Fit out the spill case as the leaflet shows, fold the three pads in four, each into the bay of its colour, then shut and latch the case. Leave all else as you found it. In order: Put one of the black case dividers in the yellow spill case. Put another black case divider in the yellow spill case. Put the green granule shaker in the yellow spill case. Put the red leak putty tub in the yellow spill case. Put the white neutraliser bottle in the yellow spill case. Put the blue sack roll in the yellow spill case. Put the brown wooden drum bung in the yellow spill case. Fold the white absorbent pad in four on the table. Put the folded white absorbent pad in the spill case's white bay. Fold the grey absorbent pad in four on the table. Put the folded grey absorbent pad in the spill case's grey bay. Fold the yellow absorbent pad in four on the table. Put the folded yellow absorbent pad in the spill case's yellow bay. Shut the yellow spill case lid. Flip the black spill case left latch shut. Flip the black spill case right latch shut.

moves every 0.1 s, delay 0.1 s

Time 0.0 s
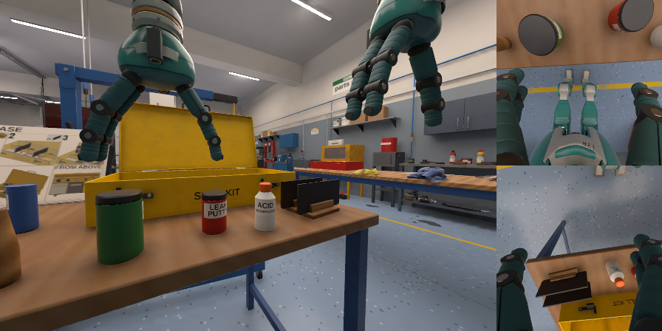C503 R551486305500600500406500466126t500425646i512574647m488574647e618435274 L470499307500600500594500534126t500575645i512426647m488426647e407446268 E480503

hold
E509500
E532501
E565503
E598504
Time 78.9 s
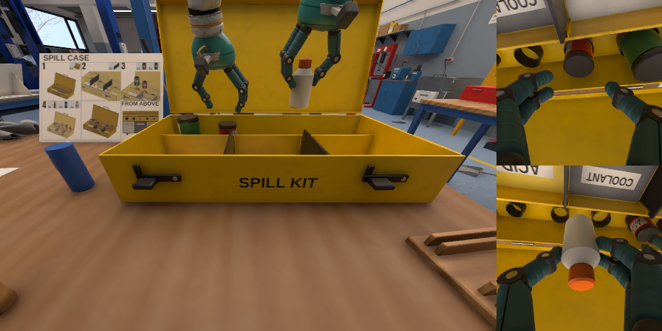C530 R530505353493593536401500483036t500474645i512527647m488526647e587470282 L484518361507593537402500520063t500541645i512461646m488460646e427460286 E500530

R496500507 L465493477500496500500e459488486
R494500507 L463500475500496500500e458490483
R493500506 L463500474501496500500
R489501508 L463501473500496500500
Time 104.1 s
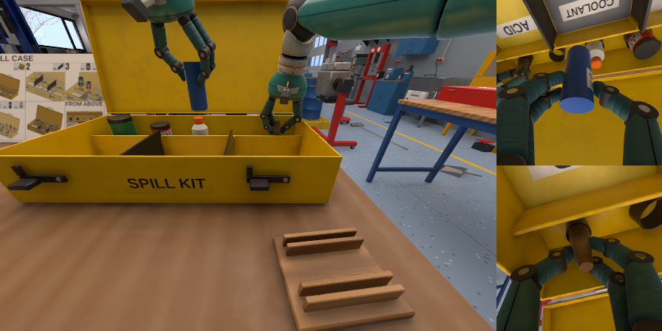C530 R521537365494596527402489517005t500488645i512518646m488502646e564483286 L471502349512591540404500529030t500523645i512476646m488476646e406449277 E500530

R500503500
hold
Rt500508497i500486495m500501500
Rt500503499i500495499m500500499
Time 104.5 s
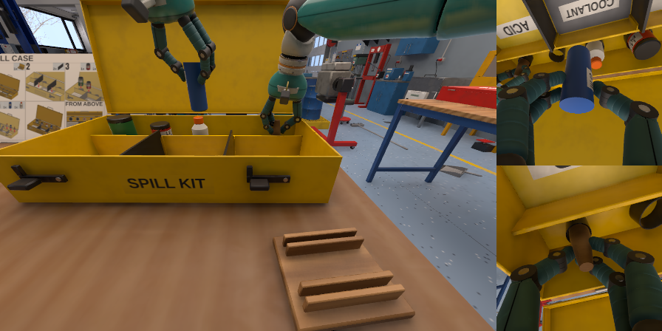C530 R521537366494596527402489517005t500488645i512518646m488502646e564483286 L471503349512591540404500529030t500523645i512476646m488476646e406449277 E500530

R500502499t500499500i500501500m500501500
R500501499t500498500i500502500m500502500
R500500499t500496500i500502500m500504501
R500498500t500496500i500503500m500505501
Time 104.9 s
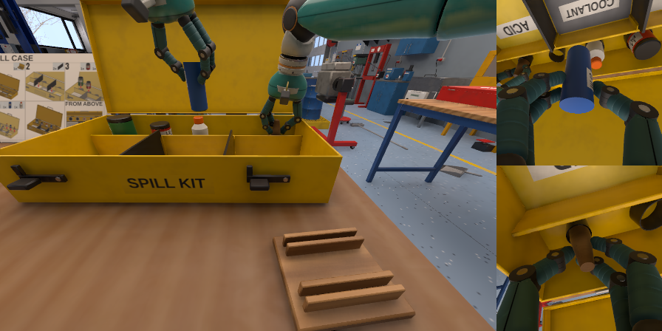C530 R521537365494596526402489517009t500486645i512521647m488503646e564483286 L471503349512591540404500529030t500523645i512476646m488476646e406449277 E500530

Rt500487500i500512499m500523500
Rt500488501i500512500m500523500
Rt500490500i500507500m500518500
Rt500496500i500501500
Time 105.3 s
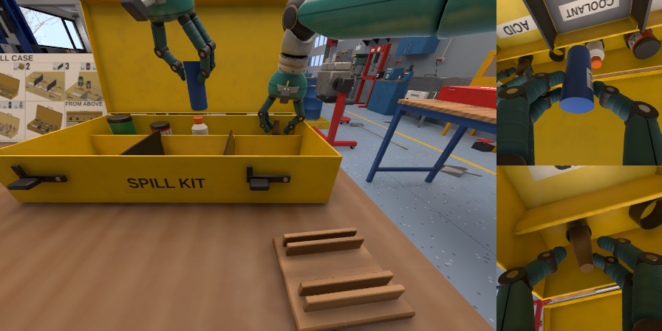C530 R521536365494596527402489517036t500474645i512531646m488523646e564482286 L471502349512591540404500529030t500523645i512476646m488476646e406449277 E500530

Rt500498500i500496500
R501500500t500498500
hold
R502500500
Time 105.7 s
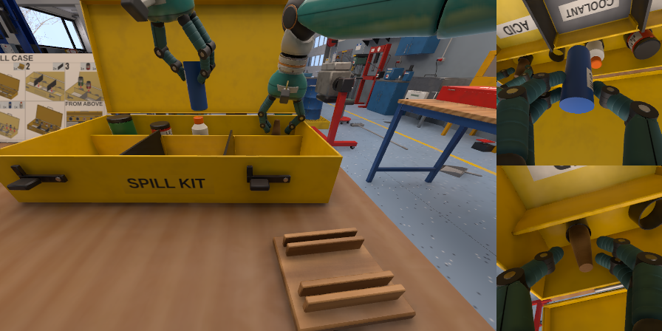C530 R521536365494596527402489517040t500472645i512529646m488528646e564482286 L471502349512591540404500529030t500523645i512476646m488476646e406449277 E500530

Rt500498501
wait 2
R502496500 L502500501
R501490499t500499500 L503500503
R500483498 L504499505499500500500
R499479496t500501499 L504499505
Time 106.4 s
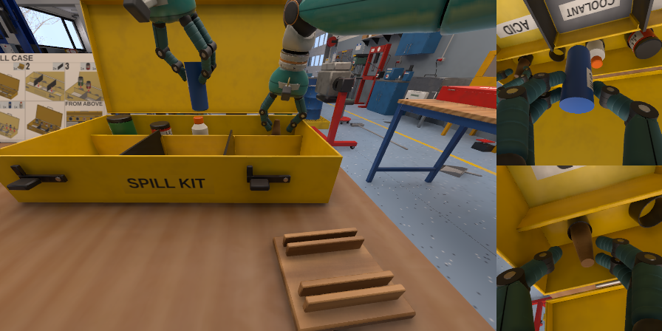C530 R522534365494596527402489517041t500470646i512528646m488528646e565481286 L472502349512591540404500529030t500523645i512476646m488476646e407449277 E500530

R499478496 L504500506499500500500
R500479495t500501500 L504500506
R501479495e507487501 L505500506
R501480494500499500500 L507500506
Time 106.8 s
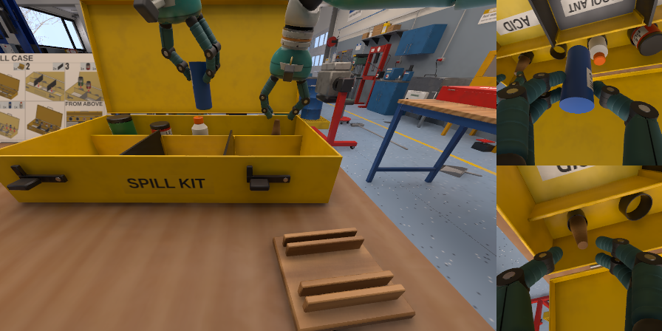C530 R522526364494596527402489517040t500471645i512528646m488528646e567478286 L473502352512591539404500529030t500523645i512476646m488476646e410449279 E500530

R505481490500497499500 L513502508
R508481487500494498500 L519503512
R512482483500491498500 L523503514
R513484479499489498500 L525504515
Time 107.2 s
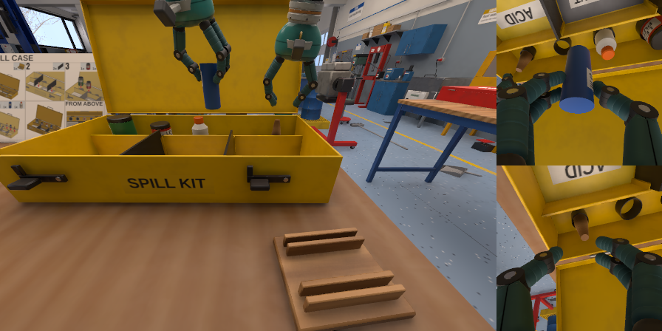C530 R523517360494596527401490514040t500471646i512528646m488528646e573473286 L478503355512591539404501529030t500523645i512476646m488476646e417450282 E500530

R515486477499488497500 L526507515500500500500
R516486477500488497500 L524510513
R516487477500489497500 L517516509
R515486477499489497500 L509520505
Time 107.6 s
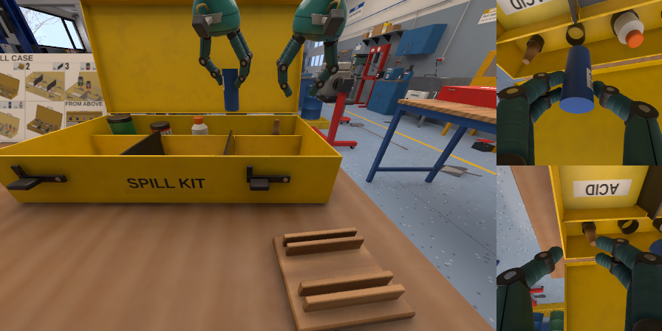C530 R530509349494596526400495495040t500471646i512528646m488528646e585472283 L490506362512592538404501529030t500523645i512476646m488476646e431454285 E500530

R514487478499489497500 L503522502
R513489480500490498500 L501521501
R511492485500493498500 L500517501
R507495489499495499500 L500511500
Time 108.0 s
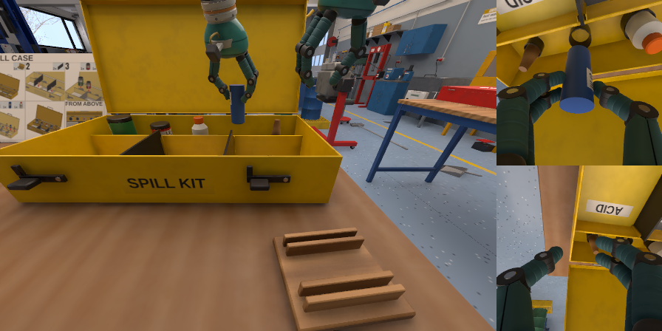C530 R536504340494597525402499480040t500471646i512528646m488528646e595470279 L492514364512592538404500529030t500523645i512476646m488476646e434459286 E500530

R503497494 L500505500
hold
hold
hold
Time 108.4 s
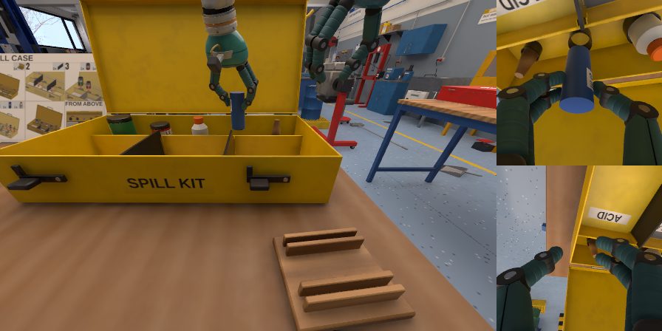C530 R538502336493597524403500474040t500471646i512528646m488528646e597470277 L492518364512591539404500529030t500523645i512476646m488476646e434460287 E500530

hold
hold
R499500501
hold
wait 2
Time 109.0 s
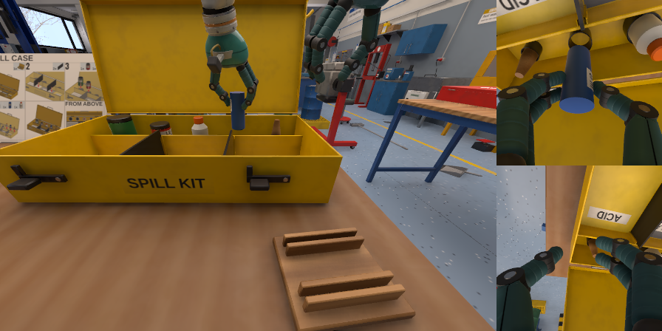C530 R538502337493597524403499474040t500471646i512528646m488528646e597470278 L493518364512591539404500529030t500523645i512476646m488476646e434460287 E500530

L500503500
L500507501
L499511501
L499513501
L499513500
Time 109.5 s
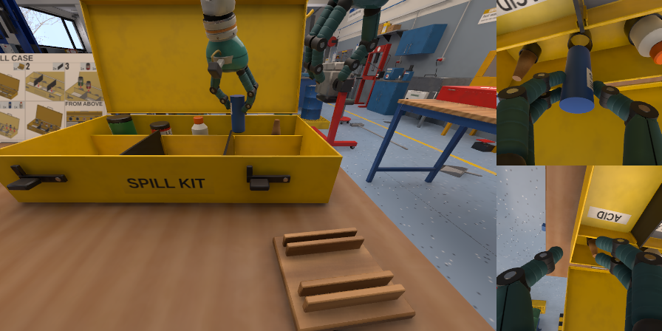C530 R538502337493597524403500474040t500471646i512528646m488528646e597469278 L492521364512591539404501529030t500523645i512476646m488476646e434462287 E500530

L499511500
L499510500
L500510500
L500509501
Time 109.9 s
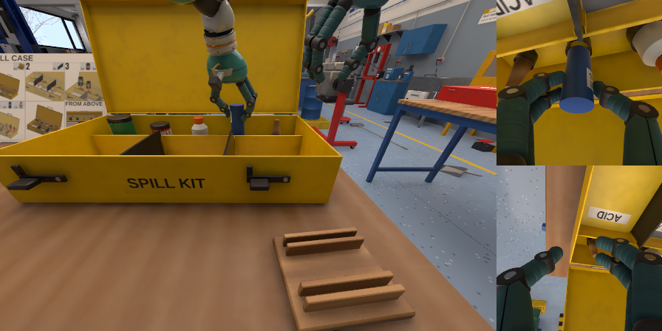C530 R538502337493597524403500474040t500471646i512528646m488528646e597469278 L492526364512591539404501529030t500523645i512476646m488476646e434465287 E500530

L499508502
L499506501
L500504500
hold
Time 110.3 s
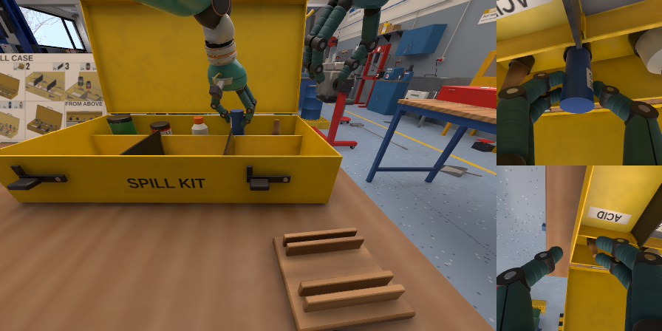C530 R538502337493597524403500474040t500471646i512528646m488528646e597469278 L492530365512591539404501529030t500523645i512476646m488476646e434467287 E500530

hold
hold
L500503500
L500506500
L501508500
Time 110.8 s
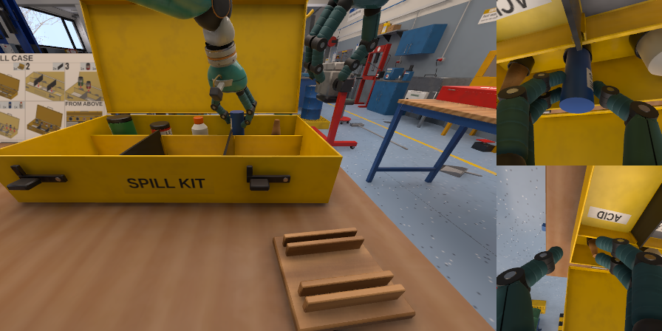C530 R538502337493597524403500474040t500471646i512528646m488528646e597469278 L492531365512591539404501529030t500523645i512476646m488476646e435467287 E500530

L501508500
L500508501
L499506501
hold
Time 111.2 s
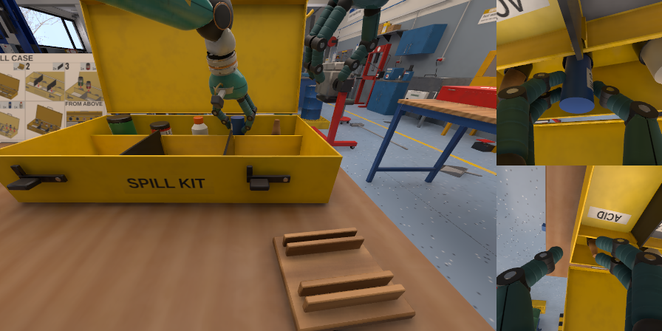C530 R538502337493597524403500474040t500471646i512528646m488528646e597469278 L492534365512592538404500529030t500523645i512476646m488476646e435469287 E500530

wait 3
Lt500490497i500508498m500510497
Lt500496499i500503499m500503499
L499501500t500501500i500499500m500499500
L499500500t500502500i500498500m500498500
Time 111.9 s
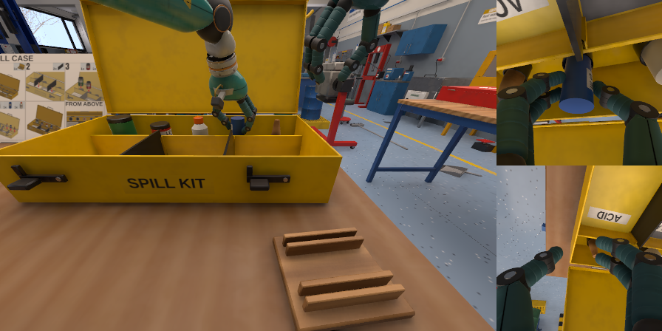C530 R538502337493597524403499474040t500471646i512528646m488528646e597470278 L492535365512591539404501529031t500523645i512476646m488475646e435469287 E500530

Lt500503500i500497500m500497500
L500499500t500504500i500496500m500496500
Lt500511500i500490500m500490500
Lt500510500m500492500
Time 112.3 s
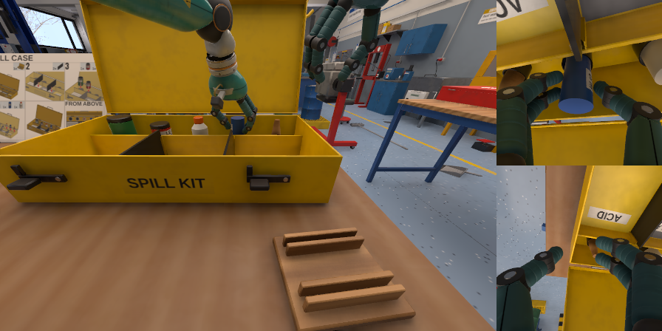C530 R538502337493597524403499474040t500471646i512528646m488528646e597470278 L492535365512591538404500529037t500527645i512473646m488472646e435469287 E500530

Lm500495500
hold
R500500499 L500499500
R499499497 L499493499t500501500
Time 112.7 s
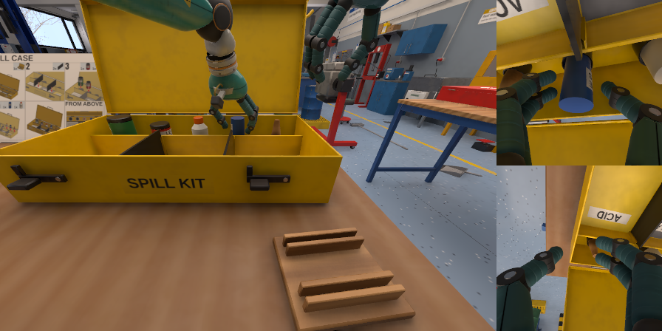C530 R538501337493597524403500474040t500471646i512528646m488528646e597469278 L492535365512591539404500529054t500536645i512464646m488465646e435469287 E500530

R499496494499500499500 L499485498
R499494491497500499500 L499476496
R499493489496500499500 L499470495
R499492487496500499500 L498469495
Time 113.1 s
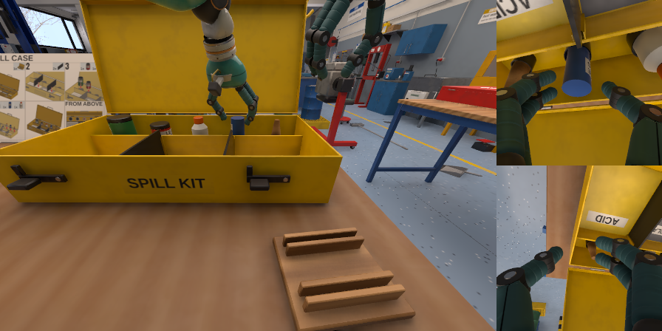C530 R538500334494597522403500474040t500471646i512528646m488528646e597469278 L492528364512591539404500529055t500537645i512464646m488465646e433465287 E500530

R499492488496500499500e502487499 L497470493499500501500
R500493488496500499500e503482497 L493470485497500501500
R500493488496500499500e503481497 L489471477494500501500
R500492488496500499500e502482497 L483473470492499502500
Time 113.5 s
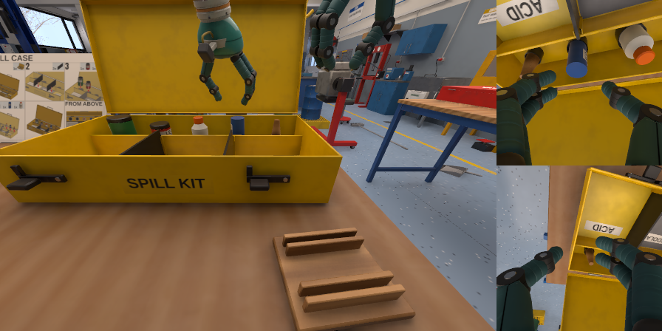C530 R538496328496599516403500475040t500471646i512528646m488528646e598464277 L489513358511593536404500529055t500537645i512464646m488465646e429458286 E500530

R499494488496500499500e500488499 L480479465491499503500
R499492488496500499500e500487498 L478478464491499503500
R499492488496500499500e500485498 L477481463490499503500
R499492488496500499500e500487498 L478481463491499503500
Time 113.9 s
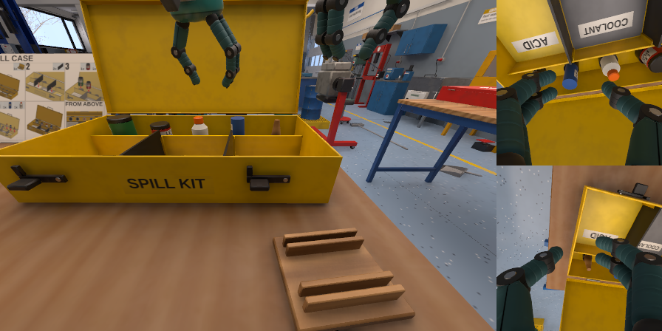C530 R537494323497599511403500475040t500471646i512528646m488528646e598457276 L481504345508596526404500528055t500537645i512464646m488465646e419449282 E500530

R499493488496500499500e500488498 L479482463491500502500
R499492488496500499500e500486497 L479480463490499502500
R499493487496500499500e500489497 L479479463490499503500e483484486
R500494488497500499500e501491497 L481480466491500503500
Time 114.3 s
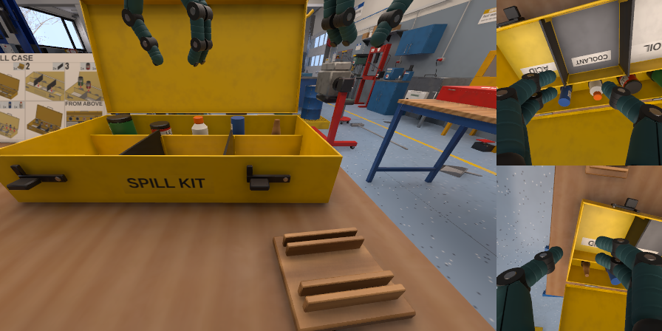C530 R537490317499600504403500475040t500471646i512528646m488528646e598451275 L471494326504599511404500526055t500537645i512464646m488465646e409443277 E500530

R501495489497500499500e501491497 L483484471492499502500
R500496492497500499500e500492498 L486489478493499502500
R499495495498500500500e499492498 L491491485495500501500
Re500495499 L496496492
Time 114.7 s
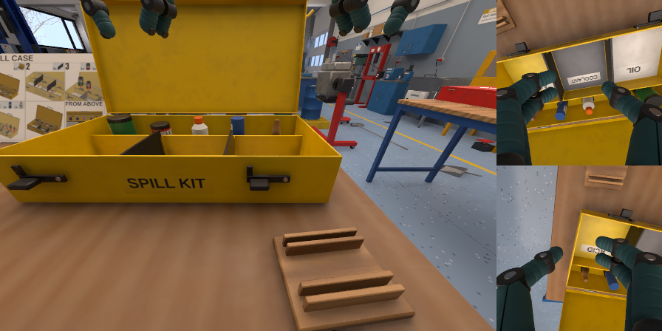C530 R537487312500600500403500474040t500471646i512528646m488528646e599447274 L463488314500600501403500526055t500537645i512464646m488465646e402439271 E500530

hold
L500500500
hold
hold
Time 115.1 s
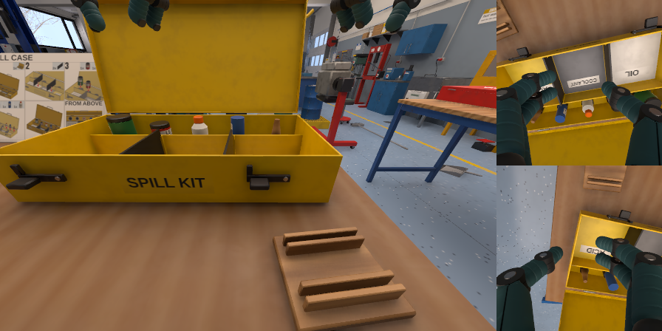C530 R537487312500600500403500475040t500471646i512528646m488528646e599445273 L463487312500600500403501526055t500537645i512464646m488465646e401438271 E500530

hold
hold
L501501500
hold
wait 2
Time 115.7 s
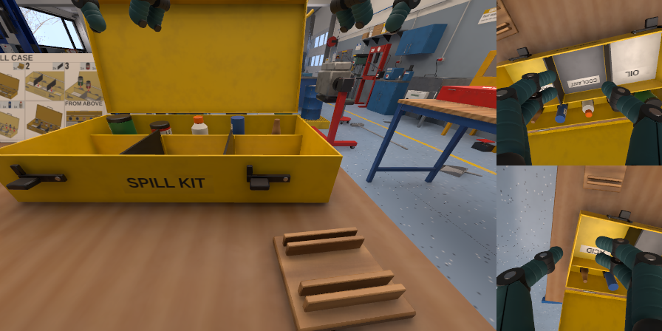C530 R537487312500600500403500475040t500471646i512528646m488528646e599445273 L463487312500600500403501526055t500537645i512464646m488465646e401438271 E500530

hold
B500501500
B500503500
B500505500
B500506500
B499508500
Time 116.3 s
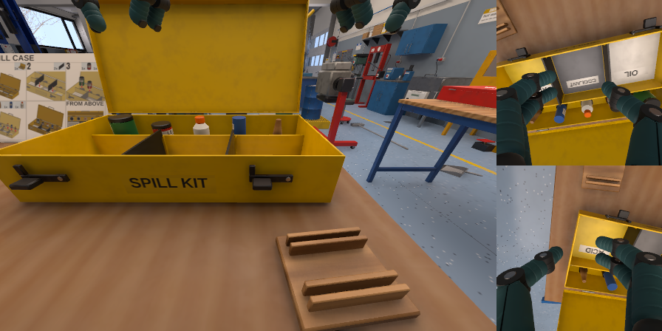C530 R537487312500600500403500475040t500471646i512528646m488528646e599445273 L463487312500600500403500526055t500537645i512464646m488465646e402438271 E500530

B499510500
L499500500 B500511499
B500512499
B499514500
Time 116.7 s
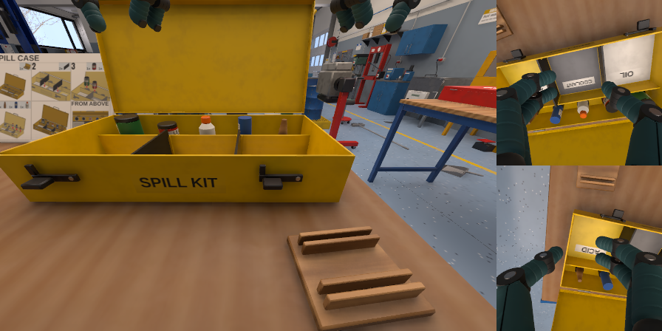C530 R537487312500600500403500475040t500471646i512528646m488528646e599445273 L463487313500600500403500526055t500537645i512464646m488465646e402438271 E500530

B499516500
B499517500
B499519499
B499520499
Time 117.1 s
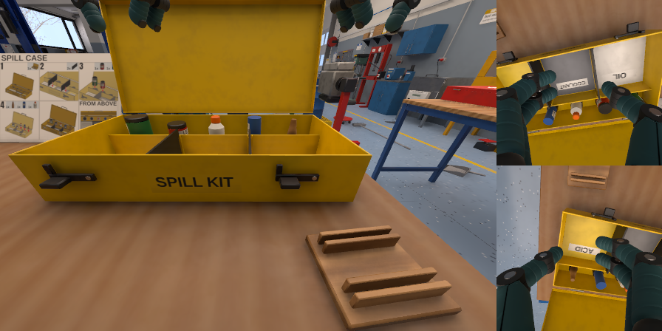C530 R537487312500600500403500475040t500471646i512528646m488528646e600445273 L463487313500600500403500526055t500537645i512464646m488465646e402438271 E500530

B499521499
B499523500
B499524500
B499526500
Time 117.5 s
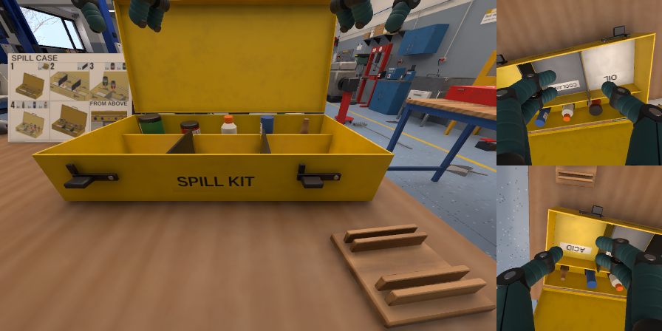C530 R537487312500600500403500475040t500471646i512528646m488528646e600445273 L463487313500600500403500526055t500537645i512464646m488465646e402438271 E500530

B499527499
B499528499
B498529499
B498530499
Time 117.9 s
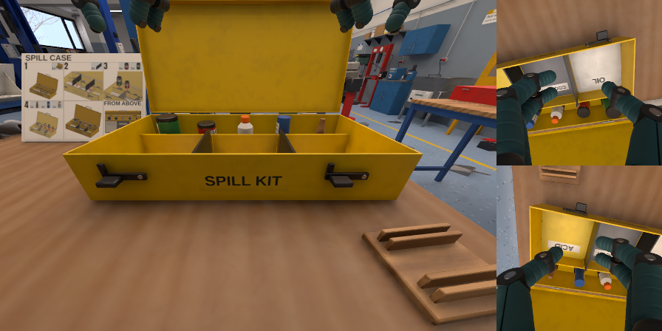C530 R537487312500600500403500475040t500471646i512528646m488528646e600445273 L463487313500600500403500526055t500537645i512464646m488465646e403438271 E500530

B499531499
B499532500
B498533500
B498534499
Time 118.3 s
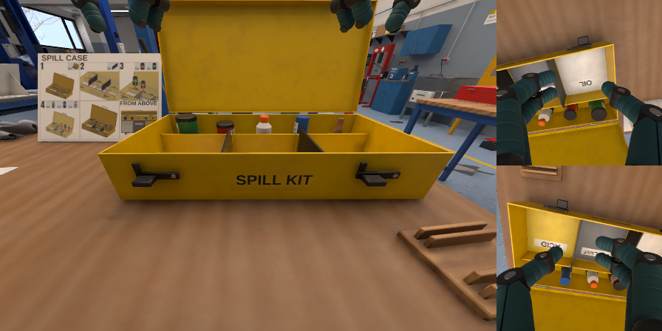C530 R537487312500600500403500475040t500471646i512528646m488528646e599445273 L463487313500600500403500526055t500537645i512464646m488465646e401438271 E500530

B498535499
B499536499
B499536499
B498537499
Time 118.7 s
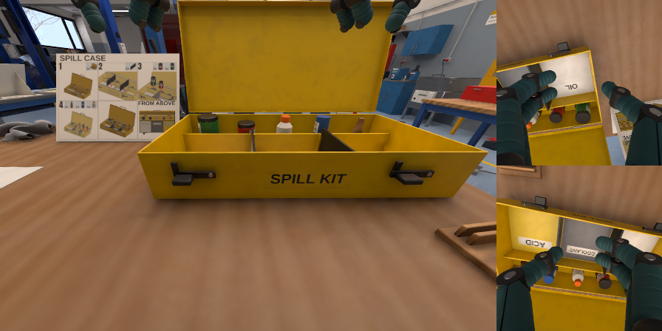C530 R537487312500600500403500475040t500471646i512528646m488528646e601445273 L463487313500600500403500526055t500537645i512464646m488465646e403438271 E500530

B498538499
B498538499
B498538499
B498539499
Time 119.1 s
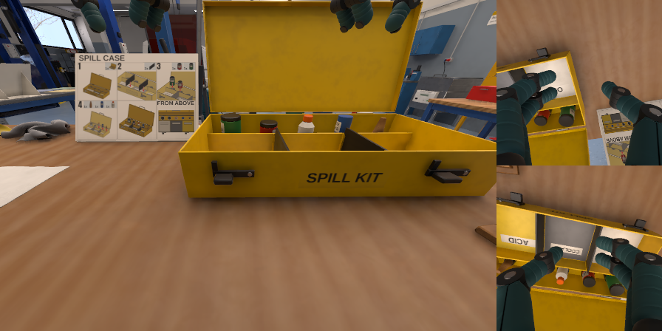C530 R537487312500600500403500475040t500471646i512528646m488528646e599445273 L463487313500600500403500526055t500537645i512464646m488465646e401438271 E500530

B498540499
B498540499
B499540499
B499540499
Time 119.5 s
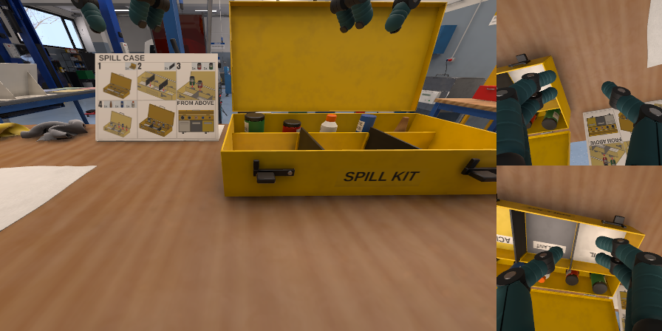C530 R537487312500600500403500475040t500471646i512528646m488528646e599445273 L463487313500600500403501526055t500537645i512464646m488465646e401438271 E500530

B498540499
B498540499
B498540499
B498541499
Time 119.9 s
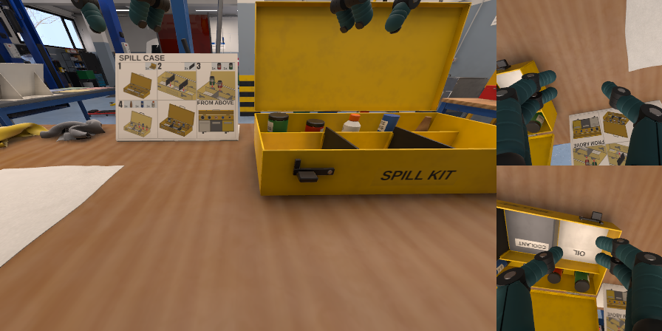C530 R537487312500600500403500475040t500471646i512528646m488528646e599445273 L463487313500600500403500526055t500537645i512464646m488465646e401438271 E500530

B498540499
B498540499
B498540499
B498539499
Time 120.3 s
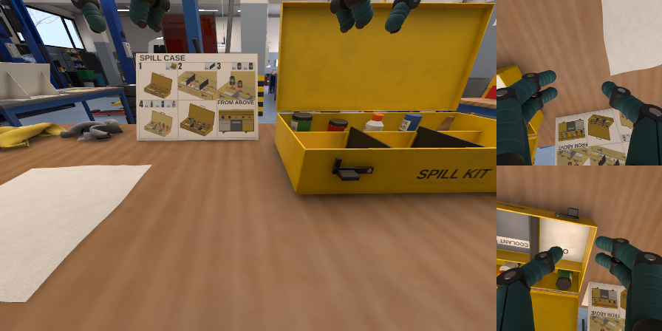C530 R537487312500600500403500475040t500471646i512528646m488528646e599445273 L463487313500600500403501526055t500537645i512464646m488465646e401438271 E500530

B498538499
B498538499
B498538499
B499537499
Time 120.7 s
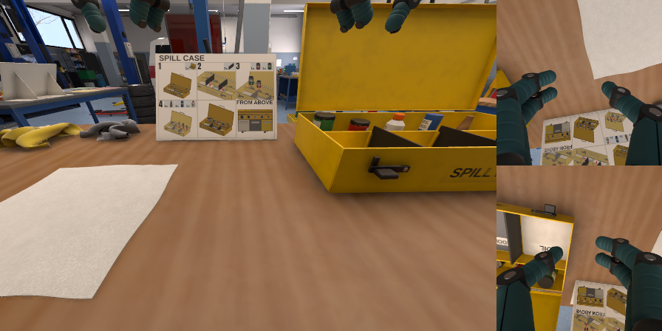C530 R537487312500600500403500475040t500471646i512528646m488528646e599445273 L463487313500600500403500526055t500537645i512464646m488465646e401438271 E500530

B499537499
B498536499
B498535500
B498534500
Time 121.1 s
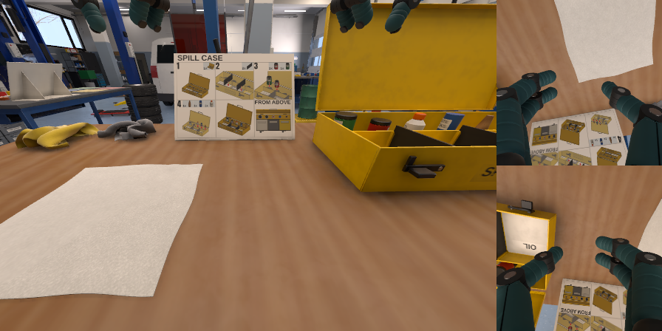C530 R537487312500600500403500475040t500471646i512528646m488528646e601445273 L463487313500600500403501526055t500537645i512464646m488465646e403438271 E500530

B498533499
B499532499
B499531499
R500500500 B499531499
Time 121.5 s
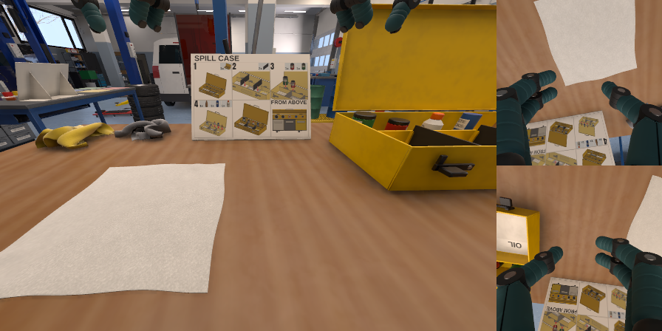C530 R537487312500600500403500475040t500471646i512528646m488528646e599445273 L463487313500600500403501526055t500537645i512464646m488465646e401438271 E500530

B499530499
B498528499
B498526500
B499525500
